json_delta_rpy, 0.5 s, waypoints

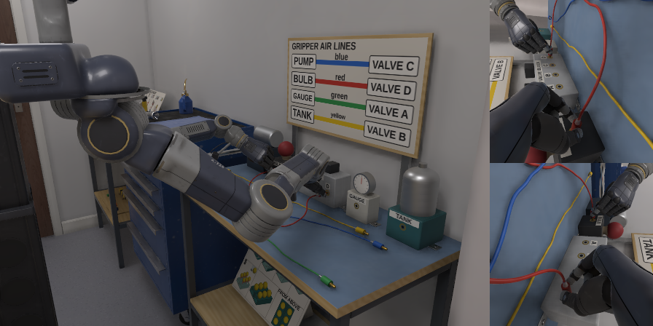R 696 -60 52, 71 1 -71, 0 100 1, 2, tips 16 35 125, 16 60 125, 7 45 63, -11 43 56, -22 41 52. L 697 210 52, 71 -2 -71, 2 100 -1, 2, tips 15 -35 124, 16 -59 126, 7 -45 63, -10 -43 57, -22 -42 51. Base. Camera -54 -874 495, 49 82 -30, 86 -52 -2

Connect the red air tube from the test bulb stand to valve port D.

{"right": {"position": {"x": 6.1, "y": -1.1, "z": -0.2}, "rotation": {"roll": 0.0, "pitch": 0.1, "yaw": 0.9}, "grip": 0.00, "thumb": {"thumb_x": 3.9, "thumb_y": 39.5, "thumb_z": -22.2}, "index": {"index_x": 8.0, "index_y": -38.1, "index_z": -23.0}, "middle": {"middle_x": -0.1, "middle_y": 0.2, "middle_z": -0.7}, "ring": {"ring_x": -0.1, "ring_y": 0.5, "ring_z": -0.6}, "little": {"little_x": 1.0, "little_y": 1.0, "little_z": 0.0}}, "left": {"position": {"x": 5.7, "y": 0.7, "z": -0.3}, "rotation": {"roll": 0.0, "pitch": -0.1, "yaw": -0.8}, "grip": 0.00, "thumb": {"thumb_x": 5.1, "thumb_y": -33.3, "thumb_z": -15.8}, "index": {"index_x": 6.2, "index_y": 34.3, "index_z": -17.4}, "middle": {"middle_x": -0.1, "middle_y": 0.3, "middle_z": 0.6}, "ring": {"ring_x": -0.3, "ring_y": 0.1, "ring_z": -0.2}, "little": {"little_x": 0.0, "little_y": 0.0, "little_z": 1.0}}, "base": {"forward": 0.6, "left": -0.4, "turn_left": 0.0}}
